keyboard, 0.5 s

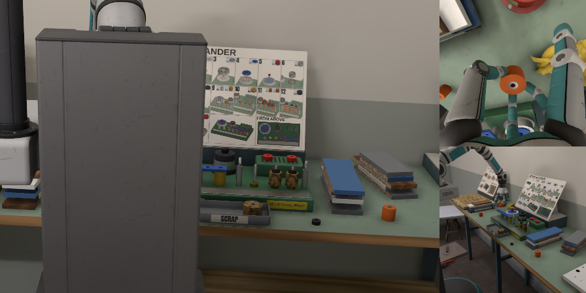R -311 602 1823, 0 100 0, 95 0 31, 43, tips 0 -28 145, 98 -31 141, 18 24 146, -18 24 146, -93 -30 144. Base. Camera 646, 2 31 95, 100 -5 0

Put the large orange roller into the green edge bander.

> d83 r53 s28 q15 x15 index -9 3 5
